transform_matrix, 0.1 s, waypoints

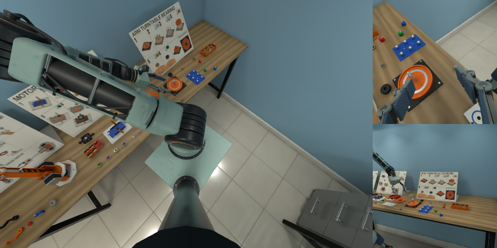R 362 -204 129, -38 -63 -67, -86 51 0, 81. Base. Camera -45 93 734, 23 -28 -93, -78 -63 0
matrix: -0.342 -0.858 -0.382 0.362 -0.577 0.513 -0.635 -0.204 0.741 0.003 -0.671 0.129; gripper: 0.081
base: 0.000 0.000 0.000

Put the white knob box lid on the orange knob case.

matrix: -0.343 -0.858 -0.382 0.361 -0.578 0.514 -0.634 -0.205 0.740 0.004 -0.672 0.129
base: -0.001 0.009 0.000
